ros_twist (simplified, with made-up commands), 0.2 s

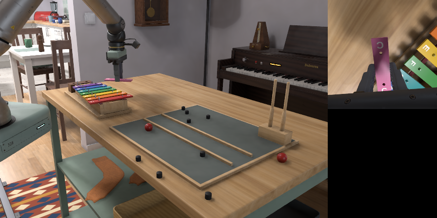R 261 500 895, 1 1 -100, 7 -100 0, 27. Base. Camera 776 -671 1186, -24 91 -32, 97 26 0

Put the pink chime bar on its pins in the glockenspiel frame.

twist: {linear: {x: -0.221, y: -0.010, z: 0.047}, angular: {x: -0.01, y: 0.02, z: 1.37}}
gripper: {position: 0.000}
cmd_vel: {linear: {x: 0.000, y: 0.000}, angular: {z: 0.00}}
